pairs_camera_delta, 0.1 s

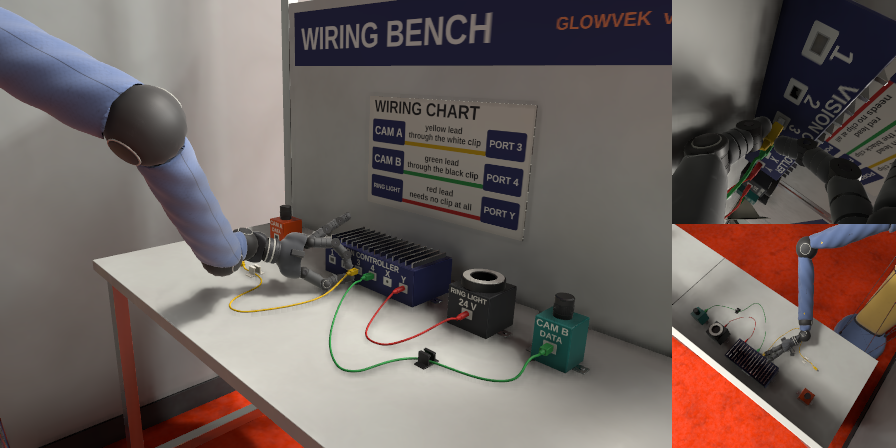R 26 104 1323, 94 21 27, 16 -96 21, 67, tips 0 -26 181, 15 127 155, -15 0 168. Base. Camera 518, 1 -96 -28

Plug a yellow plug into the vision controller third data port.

position x=+1 y=+0 z=+3 rotation rx=-3.0 ry=+0.3 rz=-1.1 grip=-15 thumb thumb_x=+0 thumb_y=+8 thumb_z=-3 index index_x=+0 index_y=+1 index_z=+0 middle middle_x=+0 middle_y=-8 middle_z=-4 | base forward=+0 left=+0 turn_left=+0.0
